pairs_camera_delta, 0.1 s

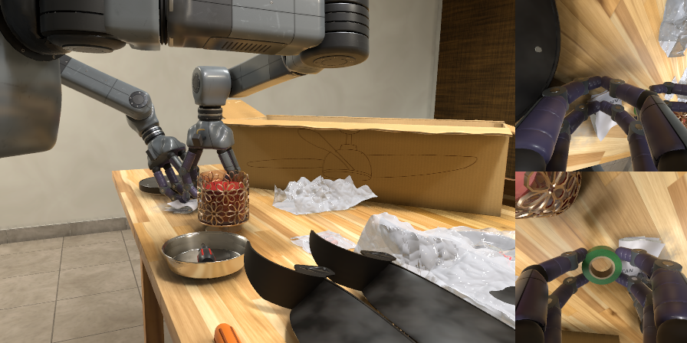R -118 48 1065, -2 97 22, -97 -7 23, 40, tips 22 -28 175, 22 31 175, -22 30 175, -22 -28 175. L -187 62 1158, 53 84 -12, 68 -51 -53, 0, tips 22 6 176, 22 -7 176, -22 -8 175, -22 5 175. Camera 296, 0 -98 -18

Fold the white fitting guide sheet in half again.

R: position x=+24 y=+8 z=+14 rotation rx=-1.0 ry=+3.1 rz=+0.3 grip=-14 thumb thumb_x=-1 thumb_y=+15 thumb_z=-5 index index_x=+2 index_y=-23 index_z=-7 middle middle_x=+2 middle_y=-20 middle_z=-6 ring ring_x=+0 ring_y=+21 ring_z=-7 | L: position x=+0 y=+1 z=+0 grip=+1 thumb thumb_x=+0 thumb_y=-14 thumb_z=-7 index index_x=+0 index_y=+22 index_z=-11 middle middle_x=+0 middle_y=+19 middle_z=-9 ring ring_x=+0 ring_y=-20 ring_z=-11
